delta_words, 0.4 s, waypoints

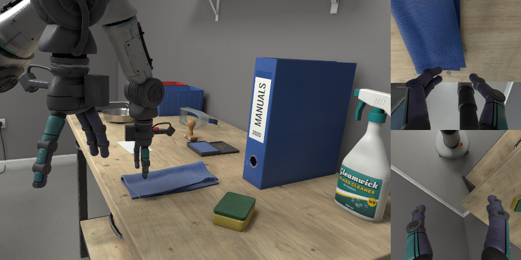R -127 134 334, 0 100 0, 31 0 95, 83, tips 0 -50 96, 8 49 97, -8 49 97. L -98 268 648, -1 100 5, 33 5 -94, 38, tips 0 25 96, 8 -24 96, -8 -24 97. Camera 337, 2 26 97, 100 -6 0

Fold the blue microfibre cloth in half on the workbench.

R right 0 L left 6 up 1 near 5 tipnear 1 cw 2 tipleft 1 close 1t500500500i500500500m500500500
